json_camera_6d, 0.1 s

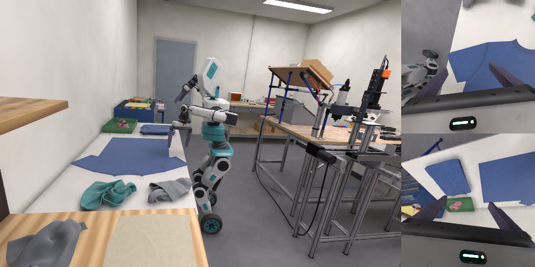R -208 -300 1838, -64 70 33, -20 27 -94, 128. L -155 82 1377, -22 95 22, -78 -3 -62, 128. Base. Camera 1455, 9 -95 -29
{"right": {"position": [-0.208, -0.300, 1.838], "rotation": [0.746, 0.665, 0.029, -0.200, 0.266, -0.943], "gripper": 0.128}, "left": {"position": [-0.155, 0.082, 1.377], "rotation": [0.582, 0.307, -0.753, -0.784, -0.034, -0.620], "gripper": 0.128}, "base": [0.000, 0.000, 0.000]}

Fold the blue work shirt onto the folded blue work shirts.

{"right": {"position": [-0.208, -0.300, 1.838], "rotation": [0.746, 0.666, 0.030, -0.201, 0.267, -0.942], "gripper": 0.128}, "left": {"position": [-0.148, 0.107, 1.390], "rotation": [0.428, 0.299, -0.853, -0.888, -0.034, -0.458], "gripper": 0.128}, "base": [0.000, 0.000, 0.000]}
